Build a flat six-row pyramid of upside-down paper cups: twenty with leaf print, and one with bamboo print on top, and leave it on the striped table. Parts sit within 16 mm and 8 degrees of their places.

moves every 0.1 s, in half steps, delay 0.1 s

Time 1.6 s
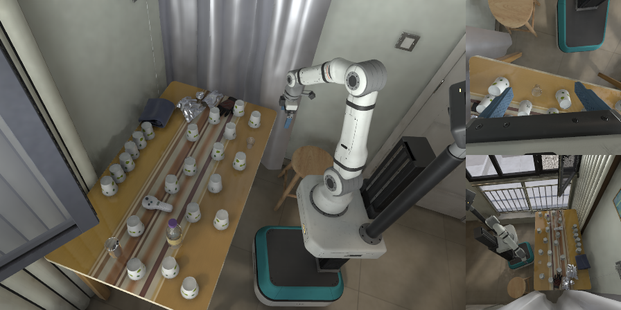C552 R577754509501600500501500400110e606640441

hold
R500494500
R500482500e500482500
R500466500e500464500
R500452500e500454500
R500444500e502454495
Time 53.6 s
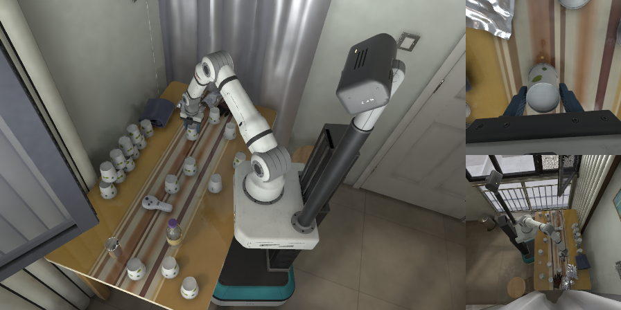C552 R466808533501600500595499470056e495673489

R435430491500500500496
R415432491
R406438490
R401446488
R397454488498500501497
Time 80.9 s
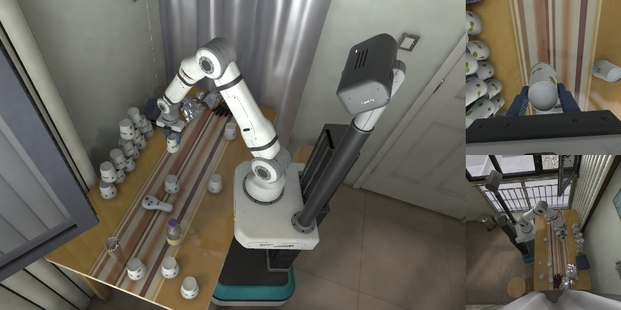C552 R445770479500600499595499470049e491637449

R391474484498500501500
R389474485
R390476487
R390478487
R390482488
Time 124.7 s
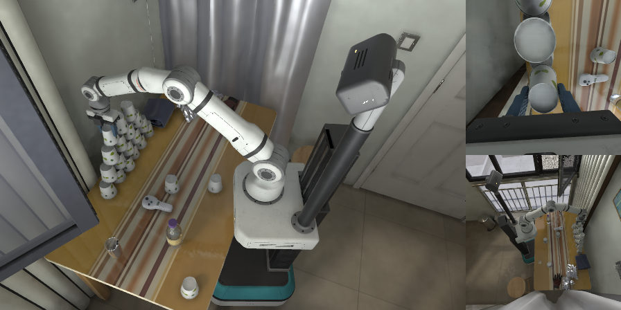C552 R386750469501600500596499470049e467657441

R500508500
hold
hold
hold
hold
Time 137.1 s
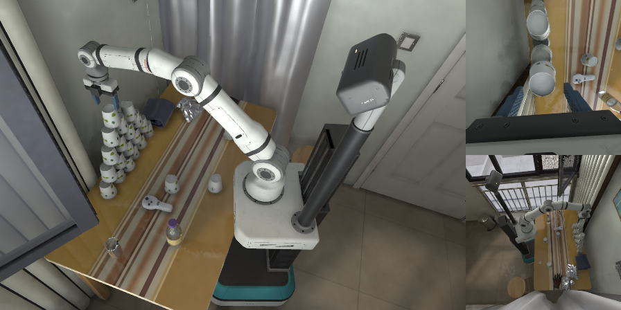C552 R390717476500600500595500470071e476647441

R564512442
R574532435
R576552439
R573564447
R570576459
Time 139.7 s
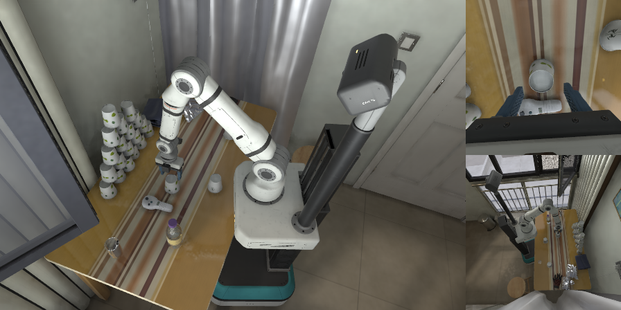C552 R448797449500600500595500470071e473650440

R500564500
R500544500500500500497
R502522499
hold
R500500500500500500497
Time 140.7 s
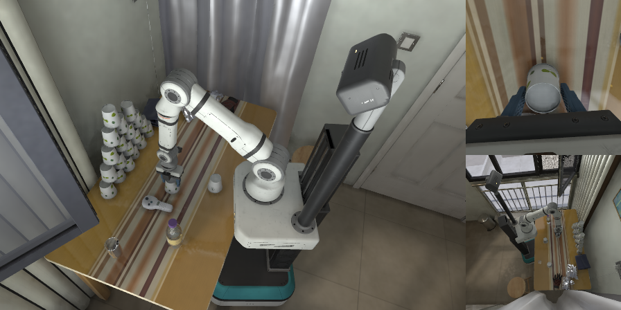C552 R447811449501600499595499470058e465662443

R500500500
R500496500500500500497
R498478501
R496454506
R487428516501500502497
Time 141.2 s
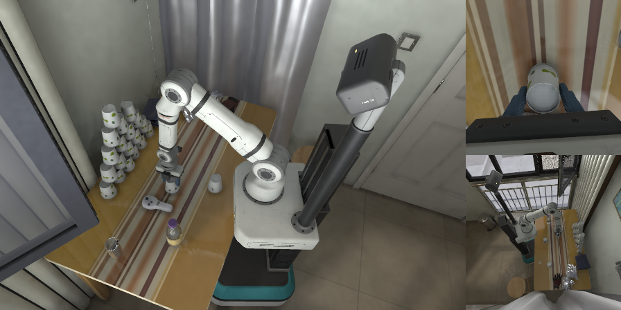C552 R447809449501600499595499470056e466660443

R478412529
R471404539
R467404545
R464406548499500498497
R462408549499500498496
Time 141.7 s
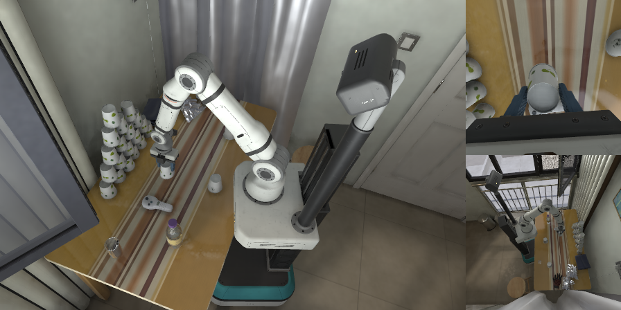C552 R442787457500600500595500470053e478645442

R462408549500500500508
R461408552
R461408552500500500508
R461410552
R459410550
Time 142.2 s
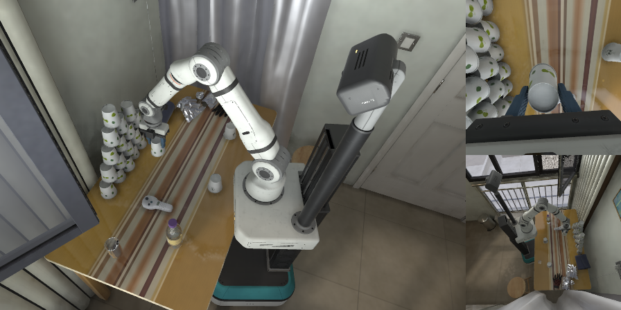C552 R432763470500600500595499470051e488637442

R459410550
R454412550
R450416550
R443420551500498500500
R437426551
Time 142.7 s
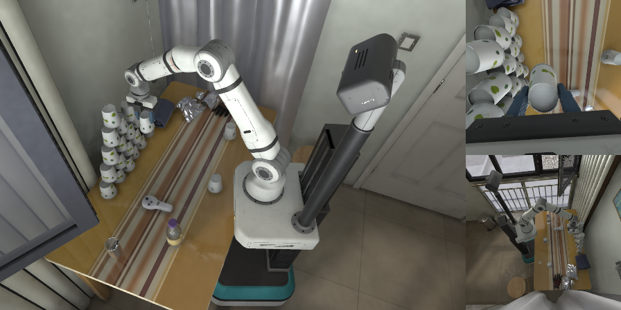C552 R419737485501600500595499470050e490637445

R428438551
R423452548
R432472540
R449488528
R473498514
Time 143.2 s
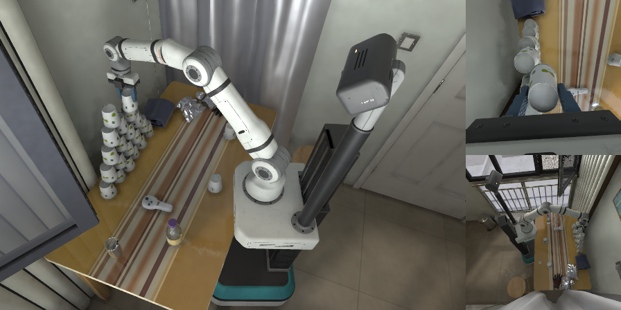C552 R402724497501600499596499470050e479649452

R491500504
hold
hold
R486510497
R473520494
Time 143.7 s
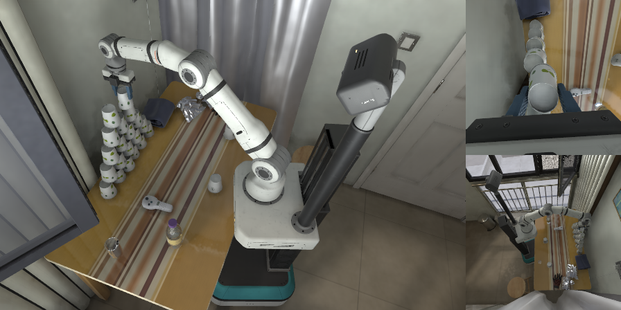C552 R400724498501600500595499470050e478651452

R471530493
R479532496
R491526499
R497518499501500502522
hold
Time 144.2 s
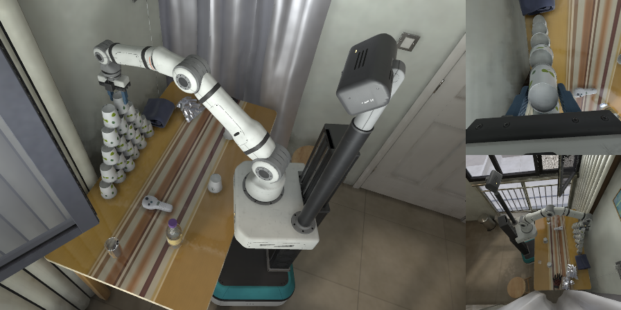C552 R394731497501600500595499470050e474656453

R500502500500500500500
hold
R500500500
R502498499
hold
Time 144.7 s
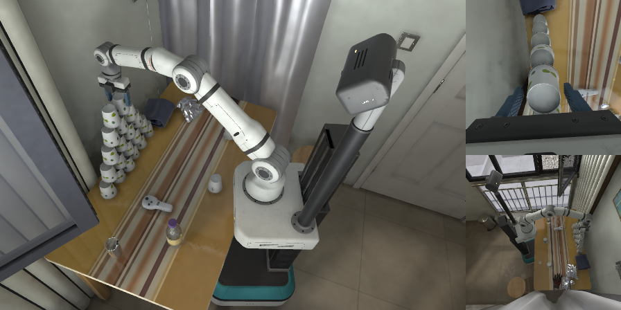C552 R394731497501600500595499470072e474656453

hold
hold
R500472500
R500448500
R508436503
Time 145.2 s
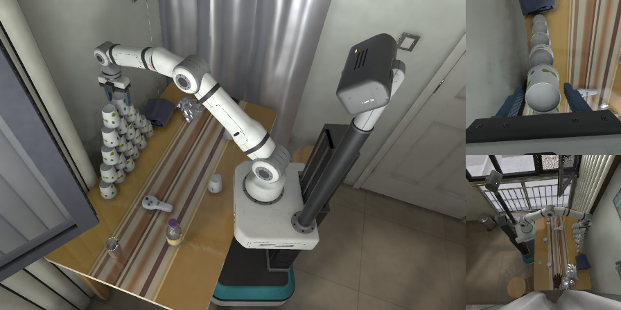C552 R394730497501600500595499470072e474655453

R519446509
R548468521
R577492532
R597514539
R602532539
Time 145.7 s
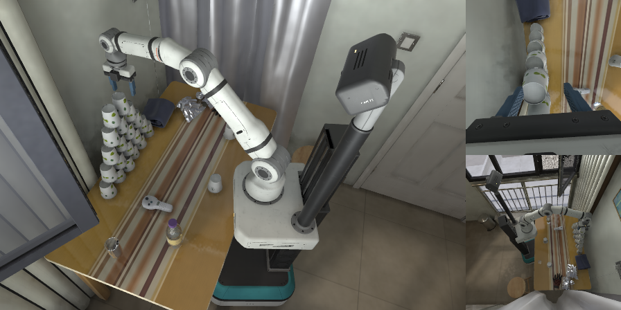C552 R406719502500600500595500470072e485645453

R601546537
R600552535
R599554533
R596556531
R595558529
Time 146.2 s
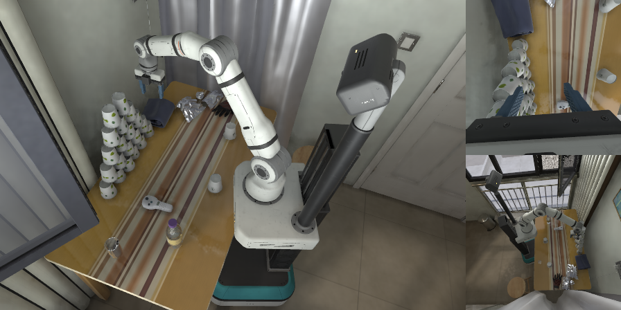C552 R432732511500600499596500471072e497637456

R596560531
R596560531
R594560531
R593560530
R595560529
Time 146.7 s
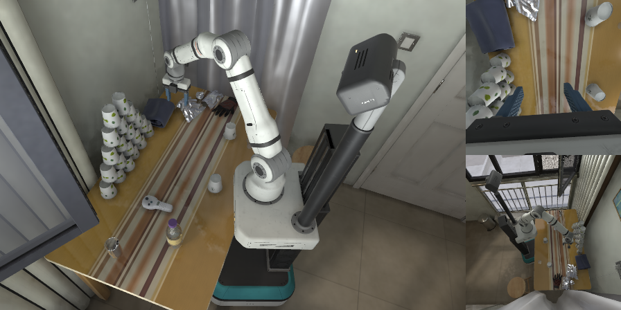C552 R457748519500600499596500471072e506636462

R596560531
R596560531502502499500
R595562529
R595562529
R593562530
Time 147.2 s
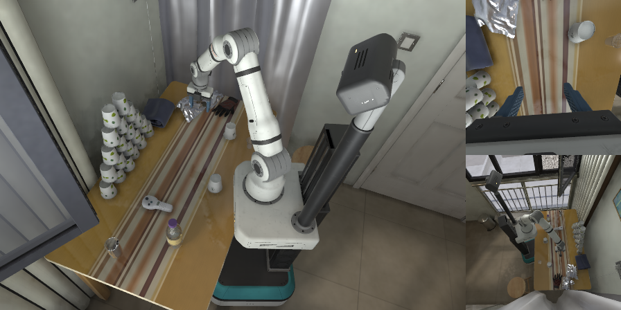C552 R482765527500600500595500470072e514640472

R594560531
R593562530
R593564530
R589566529
R584564527
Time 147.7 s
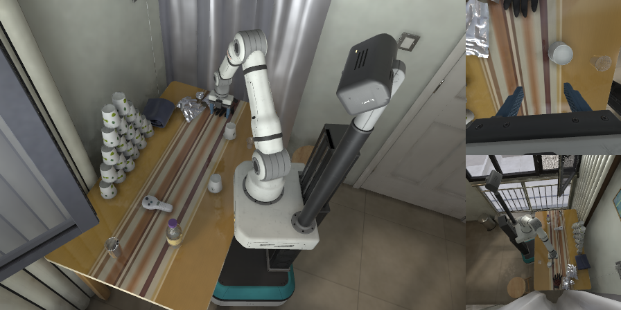C552 R504780534500600499595500470072e521646483

R565554520
R545542513
R522522506
hold
R500500500
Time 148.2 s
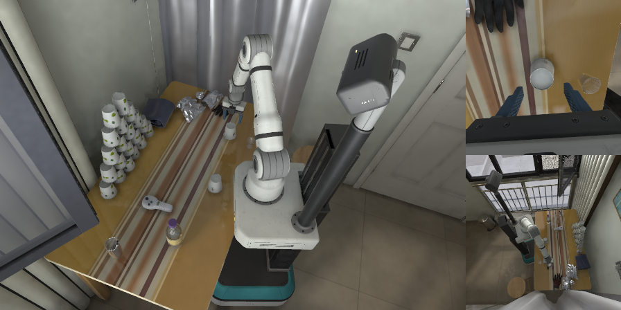C552 R519792538500600499595500470072e529654492

hold
R498504501
R496520502
R494542501500500500497
R494564502500500500508
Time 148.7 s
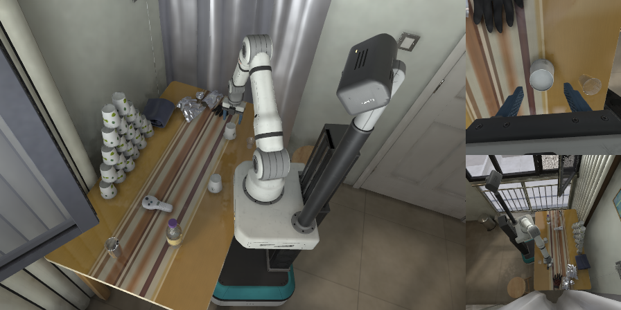C552 R518794539500600500595500470072e528656493

R498574501
R500564500502500499497
R499546498
R499522498
R500506500500500500497
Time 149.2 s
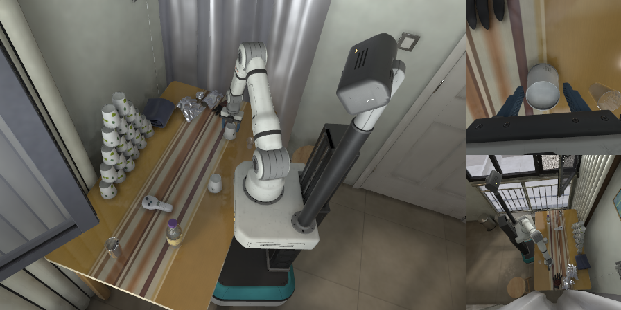C552 R518811539501600500595499470066e526668500

hold
R500500500500500500497
hold
R500500500500500500497
hold
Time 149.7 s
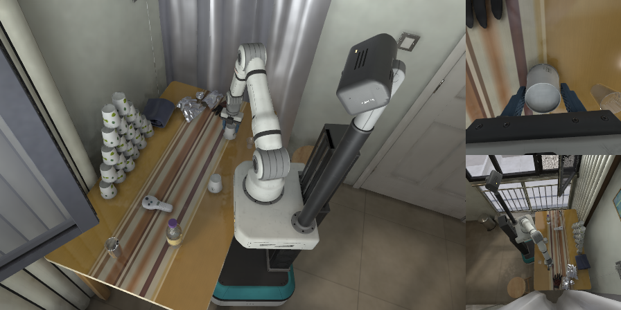C552 R518811539501600500595499470058e526668500

R500498500500500500497
hold
R500496500
R497478499
R491456495500500500497
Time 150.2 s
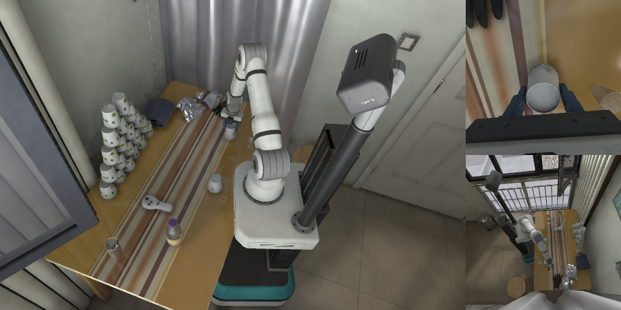C552 R518810539501600500595499470056e526668500

R472432486500500500496
R451420477500500500508
R437416470500500500508
R431420466
R428422464
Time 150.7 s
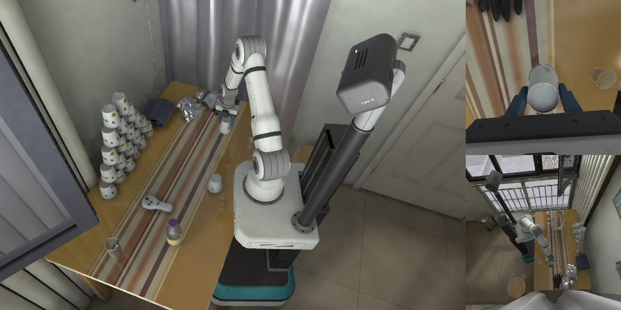C552 R507791534501600501595499470053e520651487

R424424465
R423426463
R423426463498500501500
R423426463498500501508
R423426463
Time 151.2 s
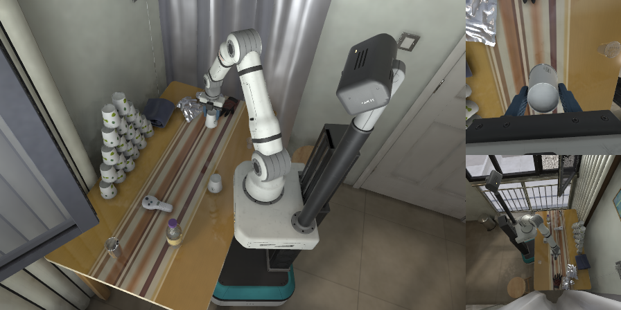C552 R489773525501600500595499470052e514641475

R423428463
R423428463
R423428463
R421426464498498501508
R421428464
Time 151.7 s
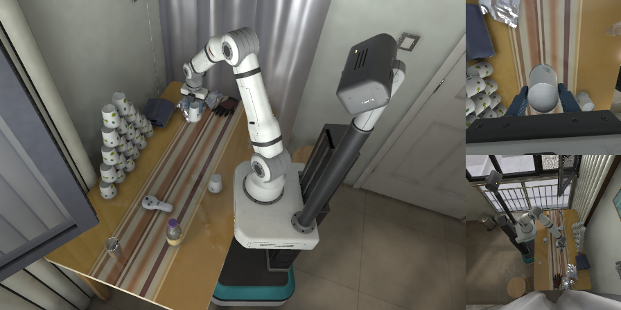C552 R467752514501600500595499470051e509632458

R421428464
R423428463
R423426463
R423428463
R421428464
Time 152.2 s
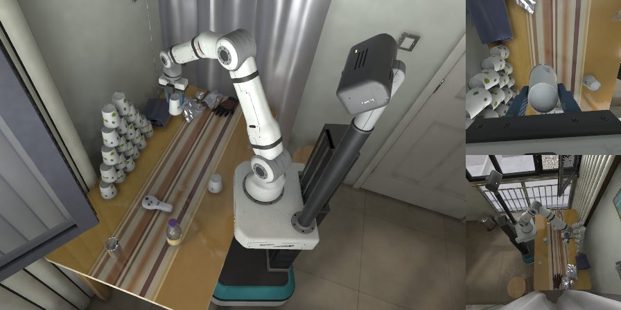C552 R449735506501600500596499470050e506630450

R421428464
R421428464
R419432463
R417434464
R413440465
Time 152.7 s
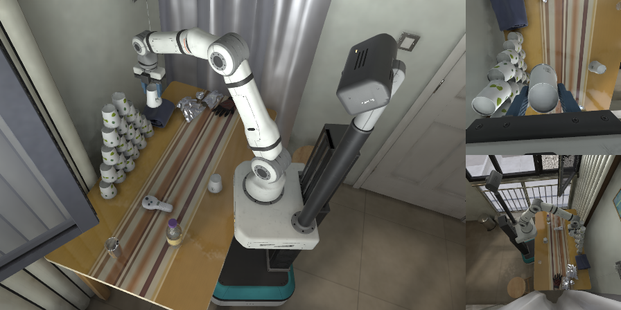C552 R426714495501600500595499470050e498631445

R408446468
R401462468
R401478473
R419494478
R444504485
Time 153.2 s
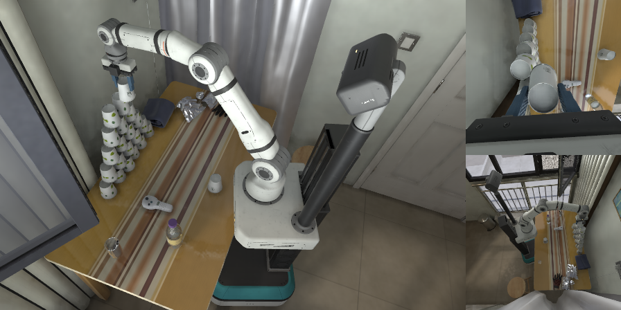C552 R402703487501600500595499470050e482643445

R473504494
R491502499
hold
hold
hold
R488510503
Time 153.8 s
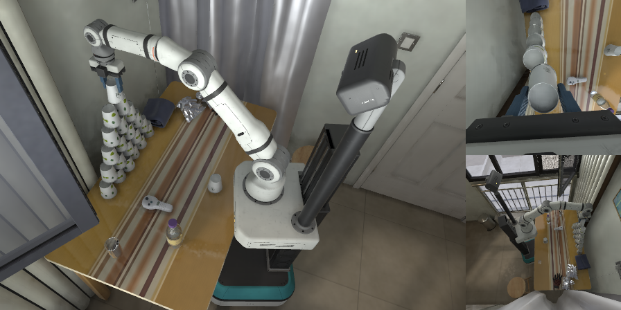C552 R396704486501600500595499470050e479646445

R477520508
R475532508
R483532505
R494524501
R500514500501500502522
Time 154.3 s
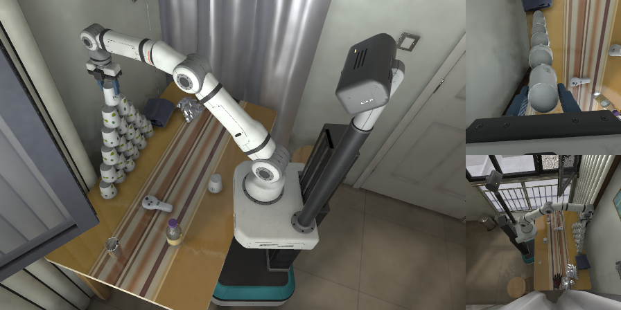C552 R392710487501600500595499470050e475651447

R500508500
R500504500
hold
hold
hold
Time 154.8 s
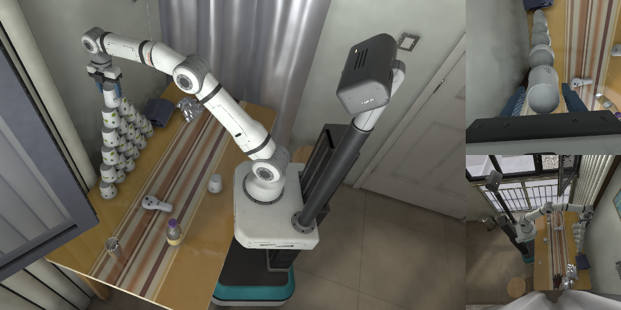C552 R392712487501600500595500470069e475651447

hold
hold
R500478500
R500454500
R502432499
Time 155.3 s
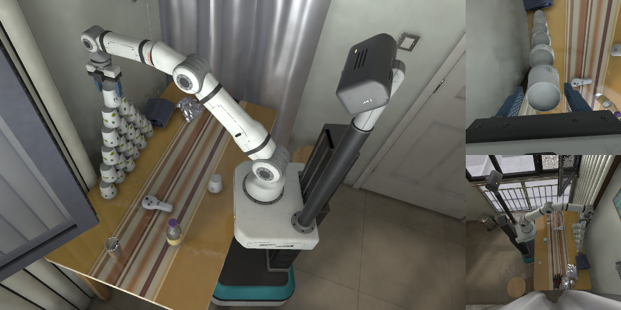C552 R392708487500600500595500470072e475651447

R509426496
R533434481
R559448466
R582466454
R593480447
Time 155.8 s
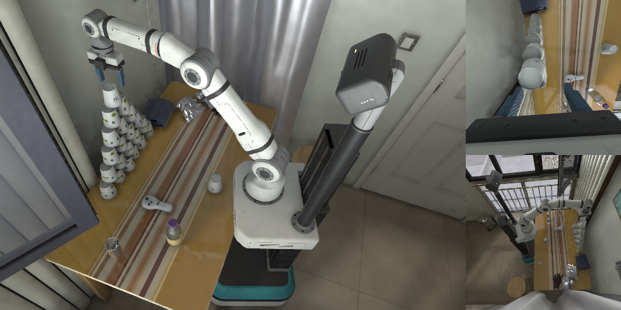C552 R402693481500600500595500470072e486638441

R594492446
R591494448
R573496458
R551498472
R525500487
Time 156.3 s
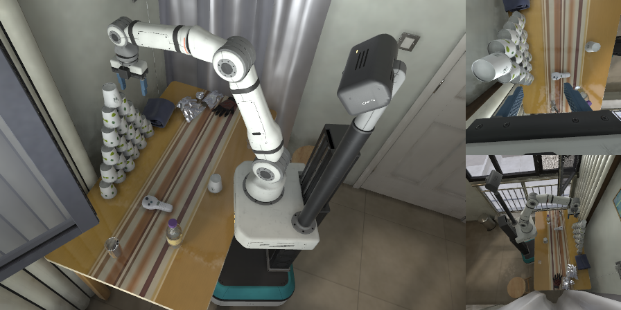C552 R422692470500600500595500470072e504625432

hold
hold
hold
hold
hold
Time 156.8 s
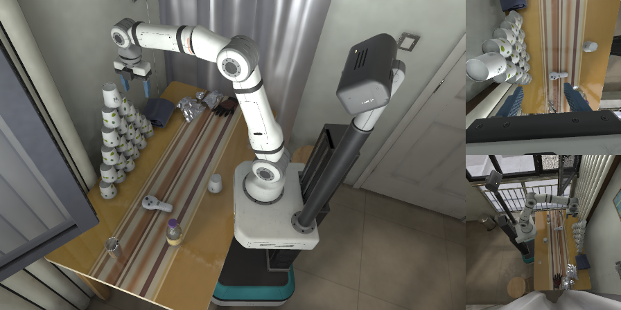C552 R424692469500600500595500470072e507623430

hold
hold
hold
hold
hold
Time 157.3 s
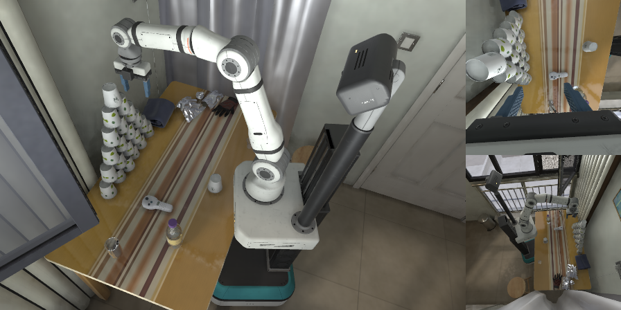C552 R424692469500600500595500470072e507623430

hold
hold
hold
hold
hold
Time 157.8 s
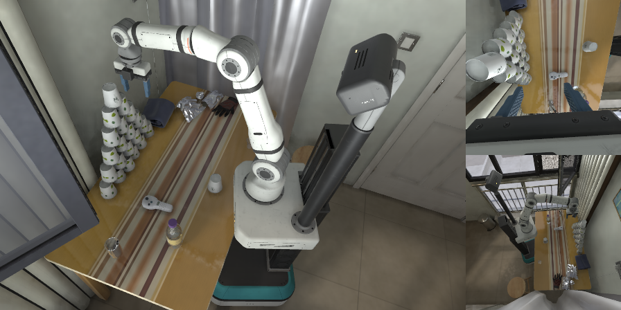C552 R424692469500600500595500470072e507623430

done
